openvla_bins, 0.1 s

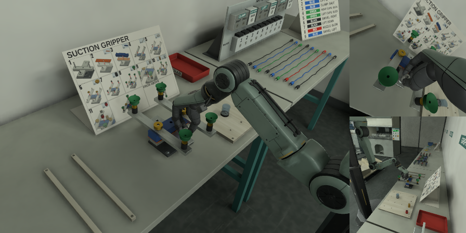R 37 42 881, -1 81 59, -71 -42 56, 8, tips 19 43 148, 30 69 150, 8 70 149, -14 51 67. Base. Camera 669, 6 -78 -62

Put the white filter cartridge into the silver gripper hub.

128 129 128 132 125 132 0 128 128 128 128 128 128 128 128 128 128 128 128 128 128 128
